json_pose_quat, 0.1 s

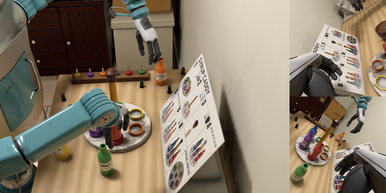R 510 -145 246, 0 0 -100, 11 99 0, 59, tips 15 10 124, 21 84 125, 4 84 125. L 509 253 245, 0 -1 -100, -74 68 0, 49, tips 15 -15 125, 24 -79 126, 6 -79 126. Base. Camera 789 -874 1026, -20 74 -64, 97 23 -4
{"right": {"position": [0.510, -0.145, 0.246], "rotation": [0.001, -0.057, -0.998, -0.001], "gripper": 0.059, "thumb": [0.015, 0.010, 0.124], "index": [0.021, 0.084, 0.125], "middle": [0.004, 0.084, 0.125]}, "left": {"position": [0.509, 0.253, 0.245], "rotation": [0.001, 0.402, -0.916, 0.003], "gripper": 0.049, "thumb": [0.015, -0.015, 0.125], "index": [0.024, -0.079, 0.126], "middle": [0.006, -0.079, 0.126]}, "base": [0.000, 0.000, 0.000]}

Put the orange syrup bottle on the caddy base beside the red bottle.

{"right": {"position": [0.510, -0.146, 0.247], "gripper": 0.060}, "left": {"position": [0.511, 0.302, 0.234], "rotation": [-0.002, 0.338, -0.941, -0.003], "middle": [0.006, -0.078, 0.126]}}
